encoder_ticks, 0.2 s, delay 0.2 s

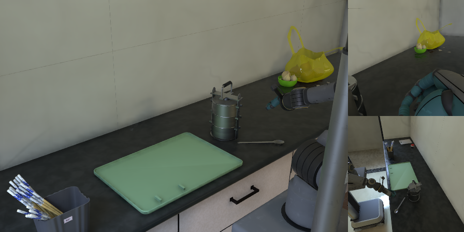R joints 106 51 70 112 44 -17 -29, 483 -344 175, 73 21 -65, 29 -96 2, 0, tips 15 37 90, 16 46 91, 5 36 61. Torso joints 590. Base. Camera -385 852 819, 69 -58 -43, -65 -76 -1
3249,2628,2848,3323,2551,1858,1714,0,15,37,90,16,46,91,5,36,61,590,0,0,2048

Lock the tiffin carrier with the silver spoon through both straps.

3088,2766,2611,3054,2424,2184,1589,9,15,24,90,15,55,91,5,36,63,590,0,0,2048
